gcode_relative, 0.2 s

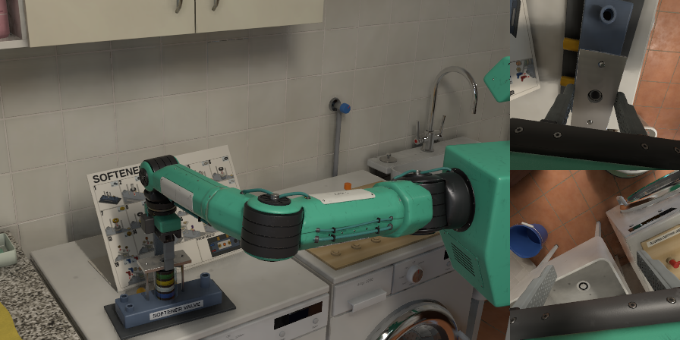R 460 -332 216, 0 0 -100, 0 100 0, 110. L 265 767 144, 1 0 -100, -97 -22 -1, 54. Base. Camera -1030 911 869, 90 -25 -37, -26 -97 2

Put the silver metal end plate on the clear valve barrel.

T2 G91 G1 X-0.1 Y-0.1 Z-4.2 A0.0 B0.0 C0.0 S41.4
